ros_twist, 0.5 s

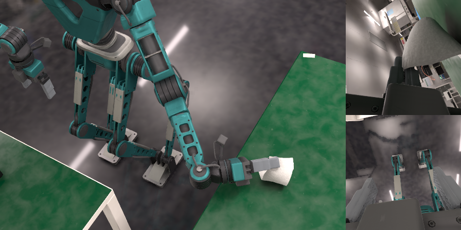R 345 28 907, 0 0 -100, 0 -100 0, 94. L 220 778 836, -63 77 0, -51 -41 -75, 6. Camera 889 1021 1980, -47 -40 -79, -52 85 -12

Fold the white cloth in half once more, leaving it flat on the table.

right_twist: {linear: {x: 0.000, y: 0.000, z: 0.000}, angular: {x: 0.00, y: 0.00, z: 0.00}}
right_gripper: {position: 0.094}
left_twist: {linear: {x: 0.054, y: 0.040, z: -0.002}, angular: {x: -0.53, y: 1.02, z: -0.37}}
left_gripper: {position: 0.000}
